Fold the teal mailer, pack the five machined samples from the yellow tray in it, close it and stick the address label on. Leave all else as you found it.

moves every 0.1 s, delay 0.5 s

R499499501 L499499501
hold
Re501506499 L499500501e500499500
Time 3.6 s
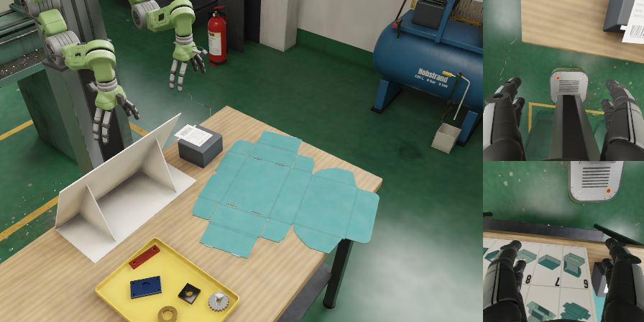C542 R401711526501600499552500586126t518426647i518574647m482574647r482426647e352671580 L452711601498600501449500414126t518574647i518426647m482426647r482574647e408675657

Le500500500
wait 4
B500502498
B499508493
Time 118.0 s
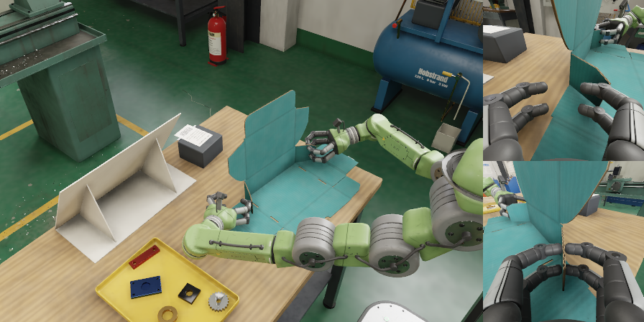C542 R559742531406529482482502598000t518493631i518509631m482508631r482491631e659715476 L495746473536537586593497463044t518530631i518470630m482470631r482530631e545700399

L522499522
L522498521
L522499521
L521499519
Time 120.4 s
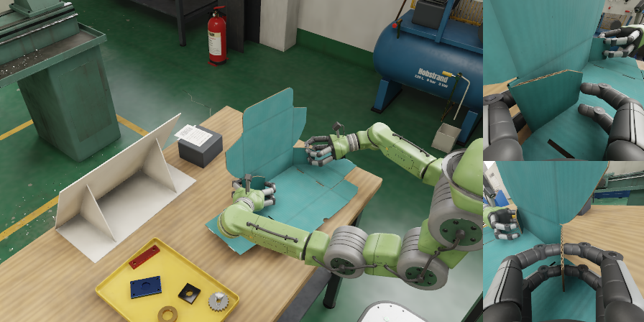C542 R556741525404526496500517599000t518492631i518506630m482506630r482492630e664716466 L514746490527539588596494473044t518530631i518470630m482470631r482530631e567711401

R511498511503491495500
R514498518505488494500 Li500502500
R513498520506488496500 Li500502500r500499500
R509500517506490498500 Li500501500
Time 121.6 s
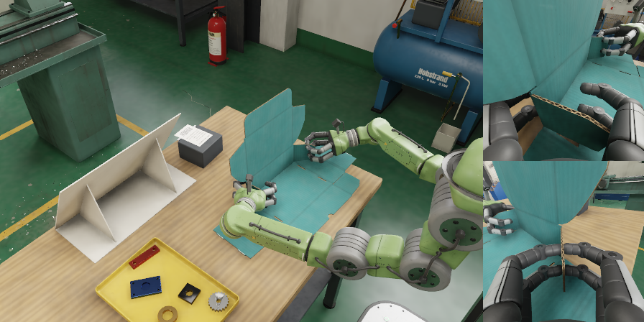C542 R558741532405529492494508600000t518492630i518506631m482506631r482492630e661715472 L514746490527539588596494473043t518530631i518471631m482470631r482530631e568711401

Rt501511491i500483488m500483489r500518489
Rt500504497i500494496m500494497r500507497
Rt499500500i500500501m500500501r500500501
Rt499499500i500501500m500501500r500499500
Rt500498500i500502500m500502500r500498500
Rt500498499i500502499m500502499r500497499
Rt500494500i500507499m500507499r500494499
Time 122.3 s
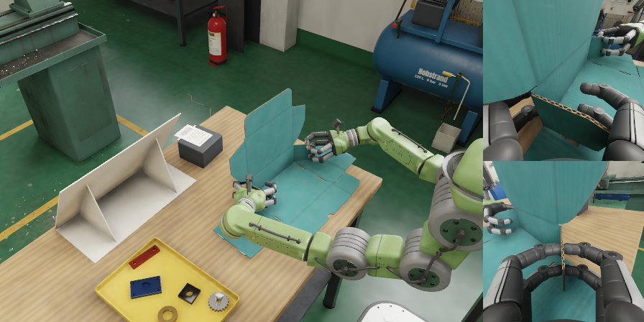C542 R558741532405529492494508600000t519492630i518506631m482506631r482492631e661715472 L514746490527539588596494473044t518530631i518470631m482470631r482530631e568711401

R500499499t500489501i500512500m500512500r500489500
Rt500486500i500516500m500516500r500486500
Rt500485500i500517500m500516500r500485500
Rt500491500
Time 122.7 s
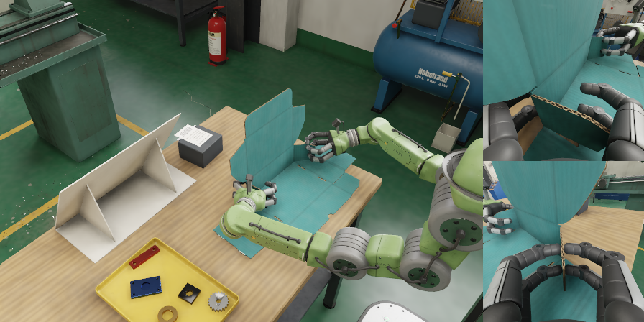C542 R558742532405530492494508600003t518489631i518508631m482508631r482490631e661715472 L514746490527539588596494473044t518530631i518470631m482470631r482530631e568711401

Ri500506500
hold
hold
L501499498t500504503i500495504m500495504r500505504
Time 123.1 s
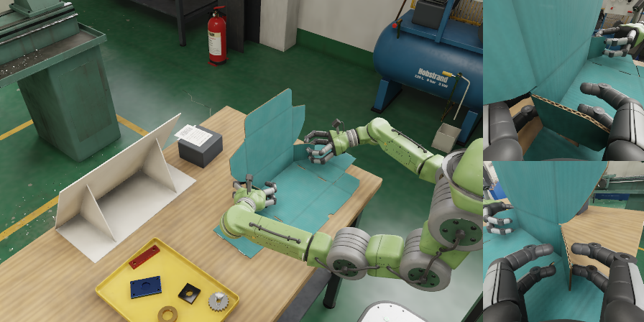C542 R558742532405530492494508600033t518474631i518524631m482524631r482476631e661715472 L514746490527539588596494473044t518530631i518470631m482470631r482530631e568711401

L501499497t500508509i500493510m500493510r500508510
L501499495t500515515i500485515m500485515r500515515
L501498493t500516512i500488510m500488510r500513510
L502497491t500517506i500482506m500482506r500518506
L502496490t500516501i500482501m500482501r500518501
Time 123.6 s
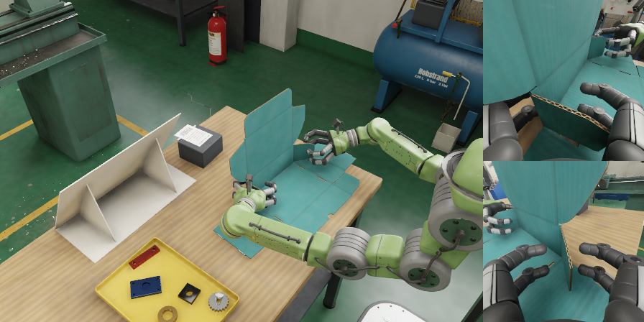C542 R558741532405530492494508600044t518470631i518529631m482530631r482470631e661715472 L514746490527539588596494473044t518530631i518470631m482469631r482530631e568711401

L502496490t500514499i500485500m500485500r500515500
L503498489m500492500r500508500
L502498488t500504500
L499498484
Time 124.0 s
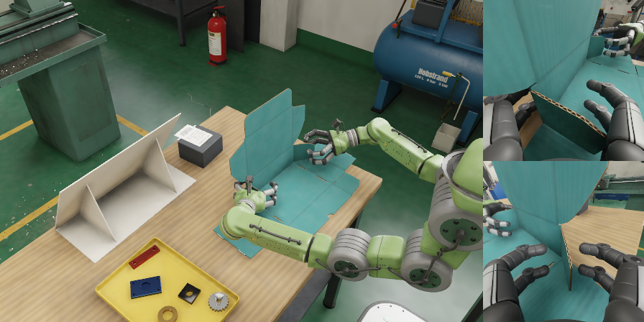C542 R558741532405530492494508600043t518470631i518529631m482530631r482470631e661715472 L514746488527539588596494473074t518545645i518455645m482455645r482545645e569712400

L490494473
L481491462t500499500
L475489456
L476488457
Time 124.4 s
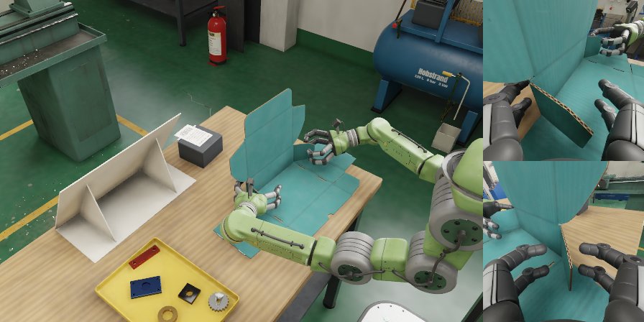C542 R558741532405530492494508600043t518470631i518529631m482530631r482470631e661715472 L515745484527539588596494473110t518564646i518437646m482436647r482564647e571712397

L485492472500500500500
L495496489
hold
hold
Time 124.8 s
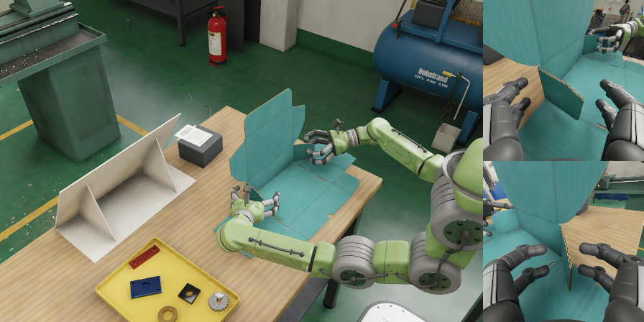C542 R558741532405529492494508600043t518470631i518529631m482530631r482470631e661715472 L510742472527539588596494474111t518564647i518437646m482436647r482564647e568710393

hold
hold
L505498495497509515500t500495500i500506500m500505500r500495500
L510497491494519529500t500489500i500512500m500511500r500489500
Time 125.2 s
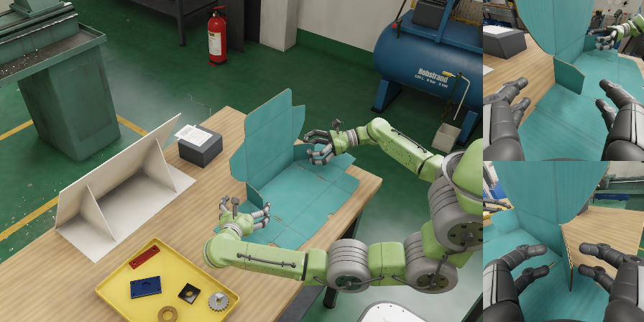C542 R558741532405530492494508600043t518470631i518529631m482530631r482470631e661715472 L504740462527538588596494474111t518564647i518437646m482436647r482564647e565709391

L513496490493526536500t500489500i500513500m500511500r500489500
L515497490493528535500t500492500i500513500m500511500r500489500
L514498490494531533500t500496500i500513496m500512499r500489499
L512499490494533531500t500496500i500513491m500512495r500488495
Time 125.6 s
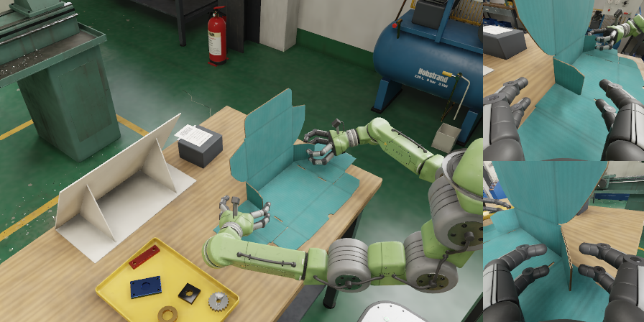C542 R558741532405530492494508600043t518470631i518529631m482530631r482470631e661715472 L504740462527539588596495473110t518563647i518437646m482436647r482564647e565709391

L511499491495534528500t500494500i500513486m500512490r500488490
L512499492495536527500t500492497i500510488m500513485r500487485
L513501495495537525500t500491494i500503494m500509489r500490489
L513502498496538524500t500491490i500502498m500503494r500497494
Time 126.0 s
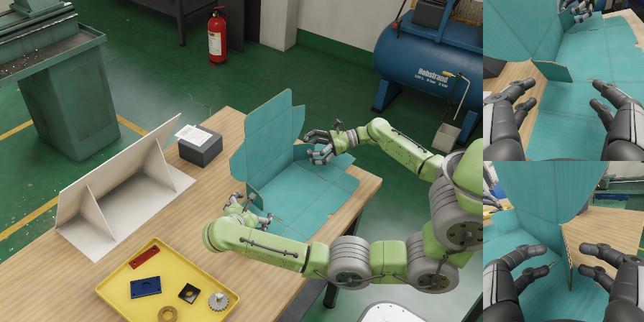C542 R558741532405530492494508600043t518470631i518529631m482530631r482470631e661715472 L510739458531561573573534440083t518551647i518452646m482450647r482550647e566707393

L513505503496538524500t500489487i500501499m500501498r500499498
L513510507496537525500t500491494i500504498m500503498r500497498
L512520511495534523500t500494502i500512496m500512496r500488496
L510529510495529519500t500504502i500500501m500500501r500500501
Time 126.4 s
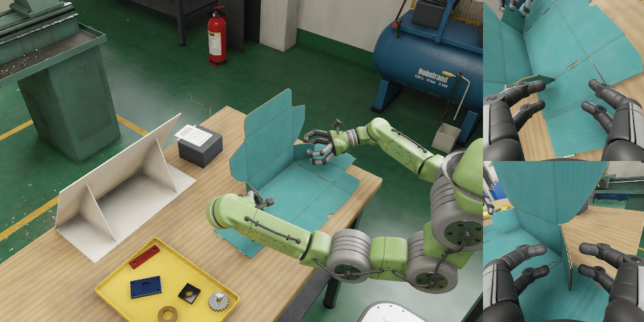C542 R558742532405530492494508600043t518470631i518529631m482530631r482470631e661715472 L515739455533579552519548415058t518543645i518469632m482467634r482533634e566705397

L506527507497518511500t500501496i500497502
L503518502499507504500t500499494i500494502m500494502r500506502
L501508499
Re500508501
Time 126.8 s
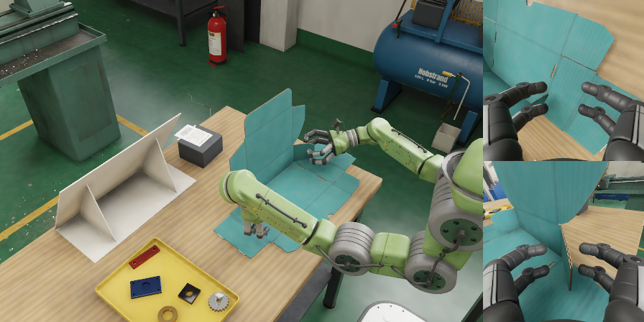C542 R558741532405530492494508600043t518470631i518529631m482530631r482470631e661715472 L521743456525592531457539419043t518531634i518471630m482471630r482529630e570709402

Re499515501 L502504499e505484496
Le506482496
R500500491501503498500
R501503478502508495500
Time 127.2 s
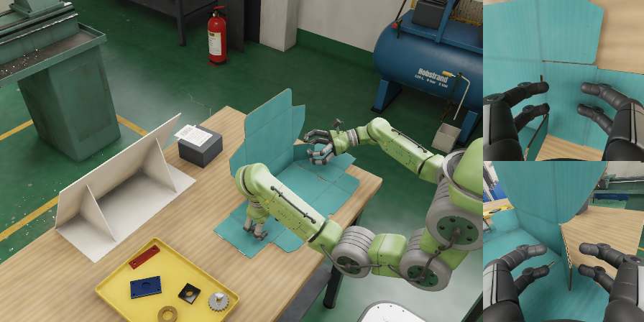C542 R558741532405530492494508600043t518470631i518529631m482530631r482470631e661715472 L523752458518596522435528429043t518530630i518471631m482470631r482529631e572715404

R500503469502509496500
R498502467501506498500 Lt500500501
R494502469501503500500
R491502472501502500500
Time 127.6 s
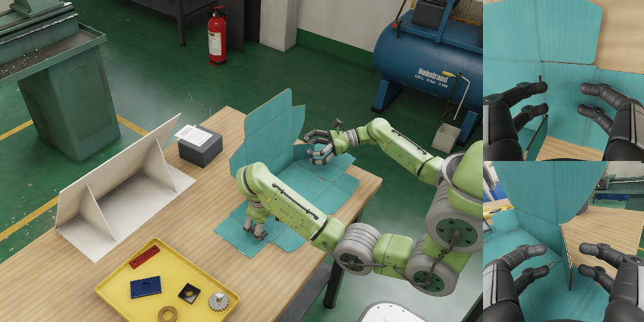C542 R558741532405530492495508600043t518470631i518529631m482530631r482470631e661718470 L523752458517596521435527429043t518530630i518470631m482470631r482530630e573710404

R492501479500502500500 Lt500501501
R495500489
R502500503500499500500
R510499518500498500500
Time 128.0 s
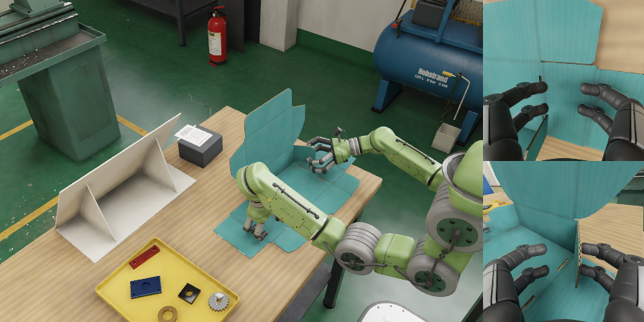C542 R558743520406535503505506600044t518470631i518530631m482530631r482470630e669717460 L523752458517596522435527429043t518530630i518470631m482470631r482530630e573710404

R513499528500498500500i500499500
R510500531500498500500
R511499525500497500500
R518498513500496500500 Lt500501501
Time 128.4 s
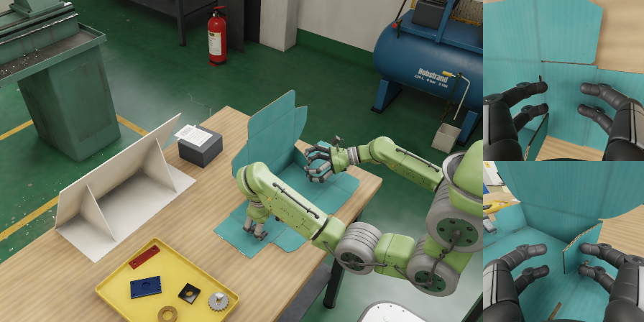C542 R555743513406535505507505600045t518470631i518531631m482530631r482470630e671717458 L523752458517596521435527429043t518530630i518470631m482470631r482530631e573710404

R523499505500495500500
R523499505500493500500
R518501510500490500500
R513502516501487501500
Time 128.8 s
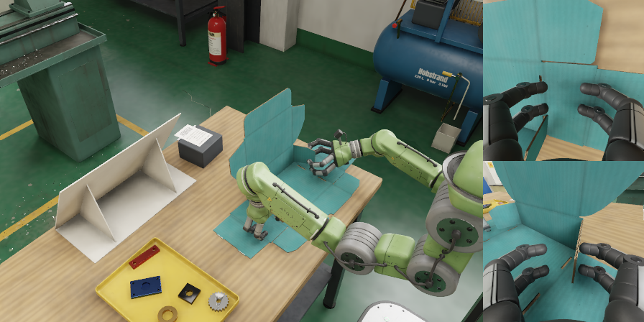C542 R559743524406534502504505600044t518470631i518530631m482530631r482470630e666718463 L523752458517596521435527429043t518530630i518470631m482470631r482530631e574710404

R505502520501485501500
R499501522501484501500
R492499522500485499500
R487499521499487498500
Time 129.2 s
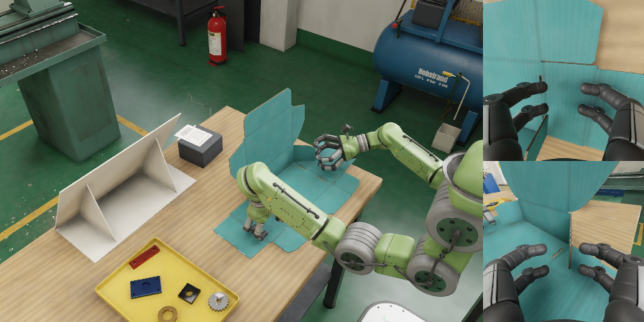C542 R568743527406534494496506600043t518470631i518530631m482530631r482470630e666718465 L523752458517596521435527429044t518530630i518470631m482470631r482530631e573710404

R483498517499489495500
R480499512499491493500
R484499506499494494500
R492500502
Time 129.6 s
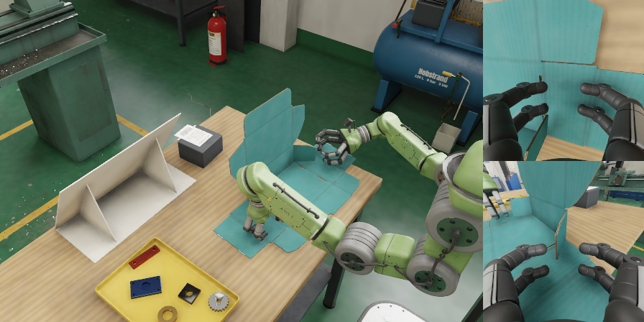C542 R570744534408533477477504597043t518470631i518529631m482530631r482470630e660717478 L523752458517596521435527429044t518530631i518470631m482470631r482530631e573710404

Re498509502
R500499499501500499500e500511499 Le500501499
hold
Lt500500501
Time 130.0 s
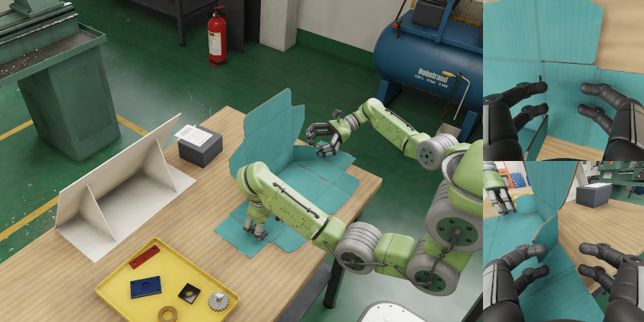C542 R562744541416537460460508591043t518470631i518529631m482530631r482470630e649709498 L523752458517596521435527429044t518530631i518470631m482470631r482530631e574710404

hold
hold
hold
R499500499
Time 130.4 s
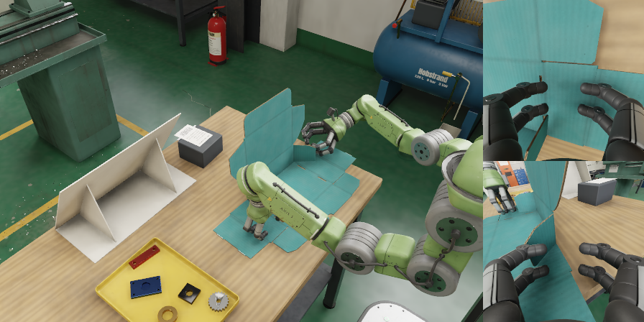C542 R561744542417539459459509591043t518470631i518529631m482530631r482470630e649712498 L523752458517596521435527429044t518530631i518470631m482470631r482530631e574710403

Lt500501502
hold
Rt500500499
hold
R498500497
R489501489499500499500
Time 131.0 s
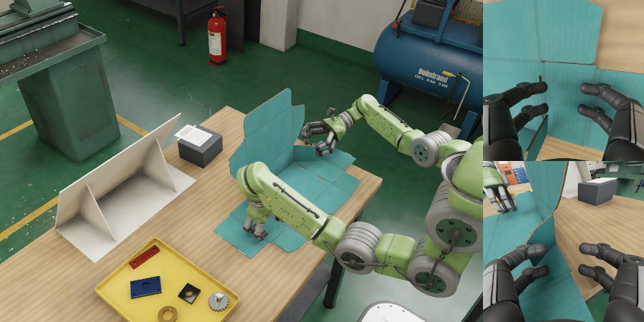C542 R561744542417539459459509591043t518470631i518529631m482530631r482470630e649712498 L523752458517596521435527429044t518530631i518470631m482470631r482530631e574710403

R480502480
R477501476499500499500
R478500475
R479499474500500501500
R480498473502500502500
R482500473503500503500t501500501
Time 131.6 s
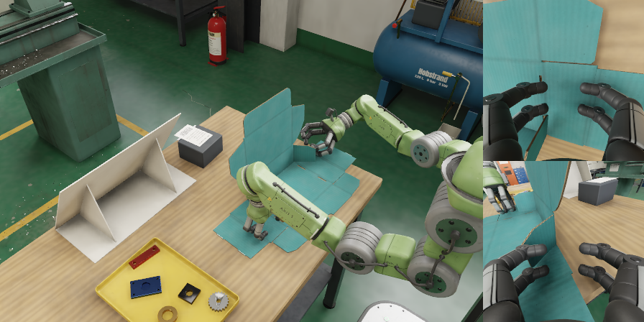C542 R558745539418539459459510591043t518470630i518529631m482530631r482470630e648712496 L523752458517596521435527429044t518530631i518470631m482470631r482530631e574709403

R485501476503501503500t501499501
R490502484
R496501493500500501500
R503500504
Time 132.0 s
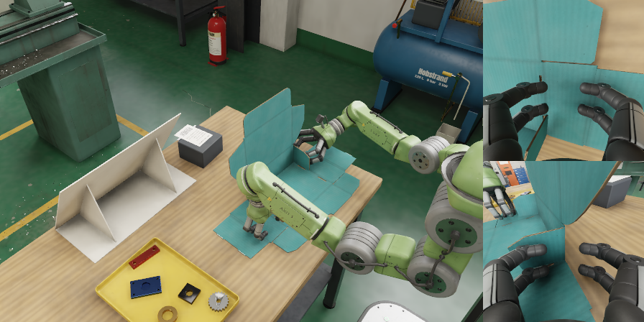C542 R549745529418539459459510591043t518471630i518529631m482530631r482470630e646714490 L523752458517596521435527429043t518530631i518470631m482470631r482530631e574709404

R510499513t500500501 Lt500502501
R517498520
R521499524499500499500
R523500527t499500500
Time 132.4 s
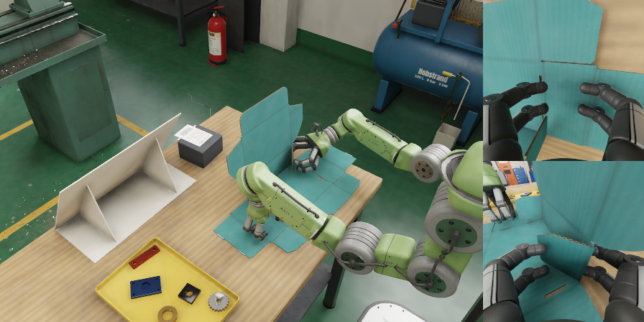C542 R544745521416538460460506591044t519470630i518530631m482531631r482470630e646716486 L523752458517596521435527429043t518530631i518470631m482470631r482530631e574709404

R522500525
R514500516
Rt500500499
hold
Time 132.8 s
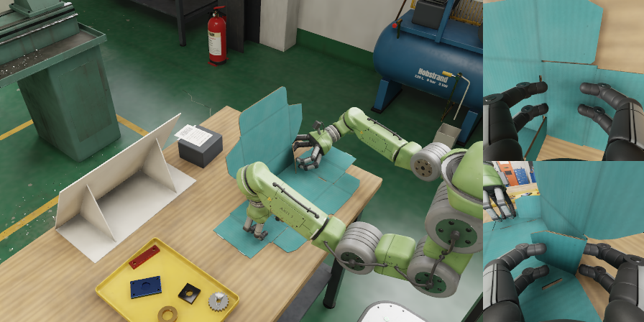C542 R547745525416538460459506591044t519470631i518530631m482530631r482470630e647716488 L523752458517596521435527429044t518530631i518470631m482470631r482530631e574709404

hold
hold
R500499499
R500495499e500495500 L501501499e501499498
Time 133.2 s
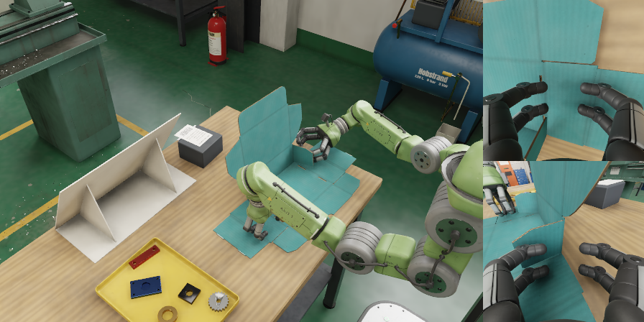C542 R556745535417538460459507591044t518470631i518530631m482530631r482470630e648714494 L523752458517596521435527429044t518530631i518470631m482470631r482530631e574710403

R500488499e500490500 L501493499e500492498
R500481500e500485500 L501484499e500486498
R501480499e500484501 L501480499t500499500e499484499
R501482499e499484501 L501482498501500500500t500499499e500484499
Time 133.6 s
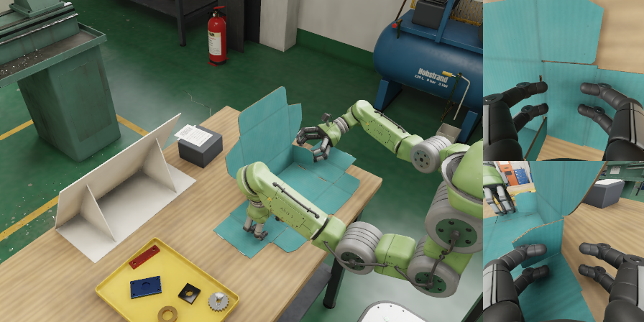C542 R556745535417538460459507591044t518470630i518530631m482530631r482470630e648714494 L523752458517596521435527429044t518530631i518470631m482470631r482530631e574710404

R501488499e499485501 L501488499e500487499
Re499489501 Lt500499499e500492500
hold
hold
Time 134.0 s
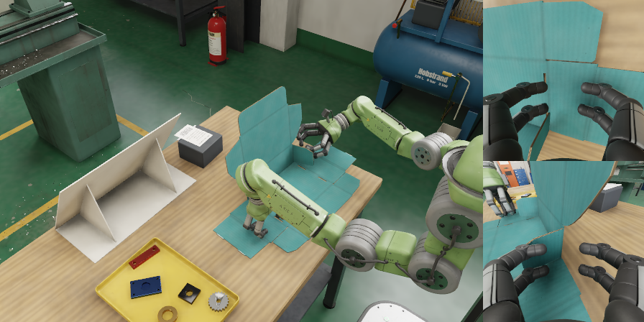C542 R555739535417538460459507591044t518470630i518530631m482530631r482470630e648709494 L523747458518596522436529429045t518531632i518470631m482470631r482530631e574705403

L501499499
hold
R513496502509496497500 L503498495
R530491508524489494500 L506496490
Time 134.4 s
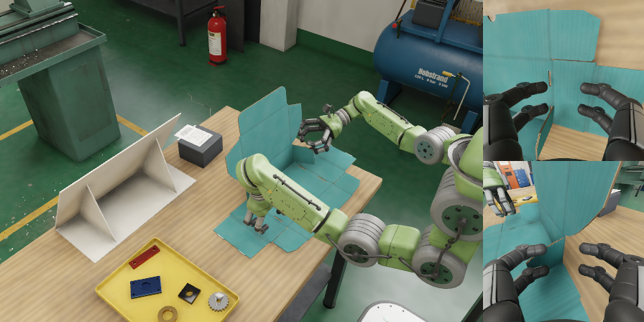C542 R555736535417538460459507591044t518470630i518530631m482530631r482470630e648705494 L523744458518596523436529429044t518530631i518470631m482470631r482530631e574701403

R541488506535482493500 L509495484
R543490497538476493500 L510494482
R539494488538472494500 L511496481
R533497482537468495500 L510497482
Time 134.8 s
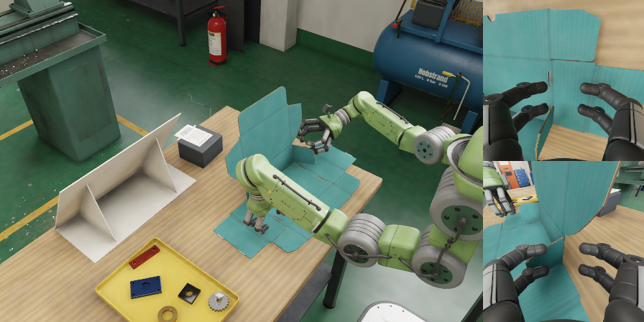C542 R557736536418541460458504590044t518470630i518530631m482530631r482470630e649705494 L523744458518596523436529429044t518530631i518470631m482470631r482530631e574701403

R528500477534465496500 L510498482e511496490
R525502473531463496500e503505481 L509499482e512493490
R524504469529461496500e504507480 L509501483e512496490
R522506465526459496500e504508478 L510504484e511501491
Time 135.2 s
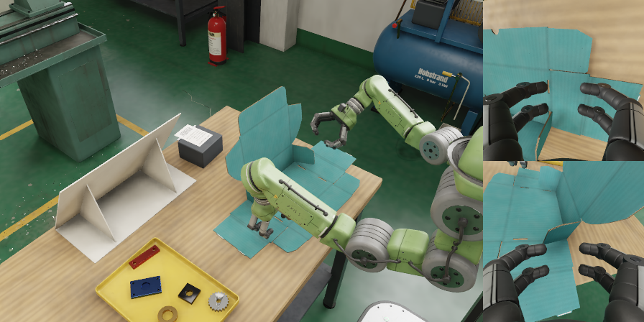C542 R573733535434567466433467566044t518470630i518530631m482530631r482470630e653703490 L527742451517596523436529429044t518530631i518470631m482470631r482530631e579701398

R520508463524457496500e506504477 L509505487e510504493
R520515463521456495500e509502475 L508510489e509507494
R517525466517461495500e510505477 L506514493e507508496
R513535472512468496500 L504517496
